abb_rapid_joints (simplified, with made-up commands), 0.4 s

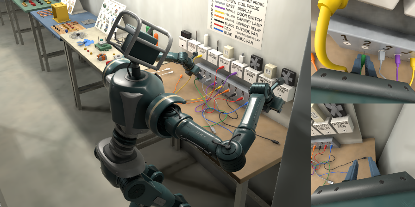R joints 101 88 -78 117 -93 67 19, 475 -379 249, 69 15 -71, 22 -98 0, 30. L joints 83 55 -90 92 -122 55 48, 623 308 68, 63 1 -78, 1 -100 0, 12. Torso joints 328. Base. Camera -543 -1132 1021, 43 73 -53, 85 -52 -4
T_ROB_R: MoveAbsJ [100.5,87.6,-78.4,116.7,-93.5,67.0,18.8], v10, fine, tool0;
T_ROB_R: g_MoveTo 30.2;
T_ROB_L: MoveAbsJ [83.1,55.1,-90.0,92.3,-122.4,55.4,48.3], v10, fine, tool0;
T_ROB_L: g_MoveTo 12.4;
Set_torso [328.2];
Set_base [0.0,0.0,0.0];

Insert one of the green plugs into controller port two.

T_ROB_L: MoveAbsJ [83.2,52.9,-89.6,88.4,-121.1,55.3,46.7], v40, fine, tool0;
T_ROB_L: g_MoveTo 0.0;
